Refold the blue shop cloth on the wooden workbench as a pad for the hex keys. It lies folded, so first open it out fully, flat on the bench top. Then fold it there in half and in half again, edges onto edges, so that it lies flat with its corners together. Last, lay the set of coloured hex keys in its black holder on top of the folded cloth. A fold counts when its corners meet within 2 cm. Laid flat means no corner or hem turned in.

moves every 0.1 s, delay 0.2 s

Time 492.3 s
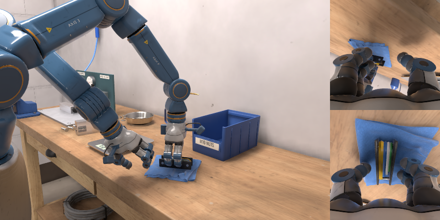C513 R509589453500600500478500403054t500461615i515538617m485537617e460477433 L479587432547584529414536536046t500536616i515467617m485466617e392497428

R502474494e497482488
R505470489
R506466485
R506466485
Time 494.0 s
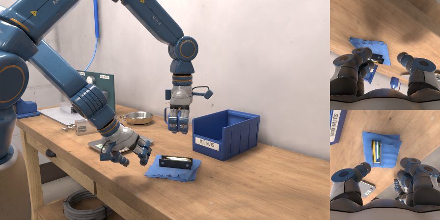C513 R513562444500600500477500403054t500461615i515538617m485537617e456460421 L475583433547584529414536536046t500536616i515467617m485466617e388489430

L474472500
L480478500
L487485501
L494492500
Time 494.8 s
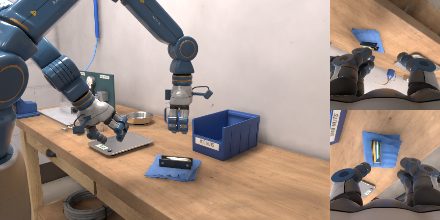C513 R513561444500600500477500403054t500461615i515538617m485537617e456460421 L461567433547584529414536536046t500536616i515467617m485466617e376475432

hold
hold
hold
hold
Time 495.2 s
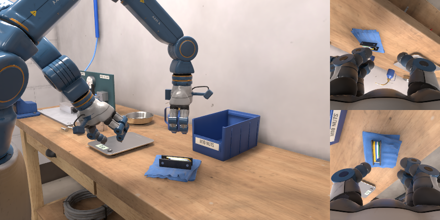C513 R513561444500600500477500403054t500461615i515538617m485537617e456460421 L461567433547584529414536536046t500536616i515467617m485466617e376475432

hold
hold
hold
hold
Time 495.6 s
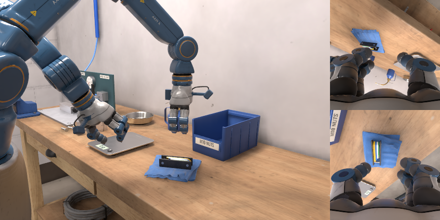C513 R513561444500600500477500403054t500461615i515538617m485537617e456460421 L461567433547584529414536536046t500536616i515467617m485466617e376475432

done
